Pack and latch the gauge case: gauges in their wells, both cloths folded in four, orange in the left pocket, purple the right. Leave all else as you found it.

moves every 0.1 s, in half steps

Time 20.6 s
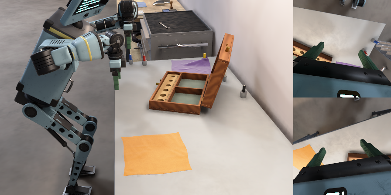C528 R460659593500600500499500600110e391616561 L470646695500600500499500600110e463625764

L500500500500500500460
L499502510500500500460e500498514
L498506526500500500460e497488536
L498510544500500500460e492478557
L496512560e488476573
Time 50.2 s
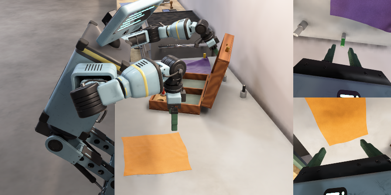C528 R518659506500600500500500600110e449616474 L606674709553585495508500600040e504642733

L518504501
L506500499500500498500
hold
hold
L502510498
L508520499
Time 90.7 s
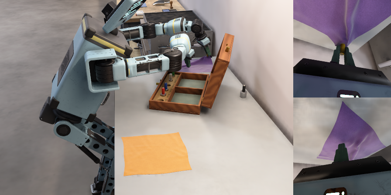C528 R559690715526593526429500570000e527644625 L596684748541591511473500596014e498643756

hold
hold
R500508500
R500522500
R500532500
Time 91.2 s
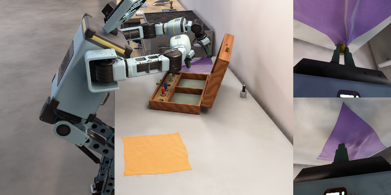C528 R559693715526593526429500570000e527645625 L596684748541591511473500596014e498643756

R500534500
R498530500
R498526498
hold
R498522500
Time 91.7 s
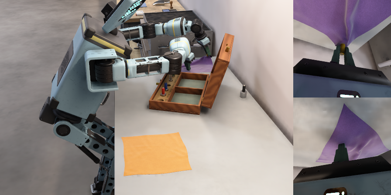C528 R559696715527592527429500570000e527648625 L595684748541591511473500596014e498643756

R498520500
hold
R498518500
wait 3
R498516500
L504500503500500498500
L505500505
L505500507501500496500
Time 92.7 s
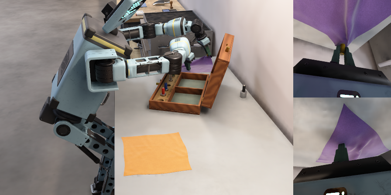C528 R559695715527592527429500570000e527648625 L596684748541590512473500596014e498643756

L507500505501500496500
L507500507501500496500
L507500505503500496500
L507500507503500494500
L507498507501500494500
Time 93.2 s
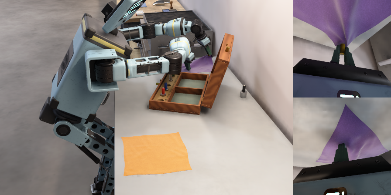C528 R559695715527592527429500570000e527648625 L598684750545588513473500596014e498644757

L507498509501500494500
L507500507
L507502507501500496500
L507500505501500494500
L507500507503500494500
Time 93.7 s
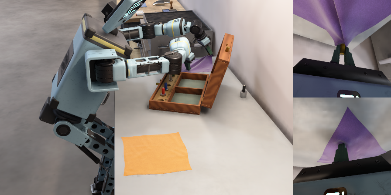C528 R559695715527592527429500570000e527648625 L599684752549586514473500596014e497645759

L507500507503500496500
L507498507501500496500
L505498505
L503500505500500498500
L504502503
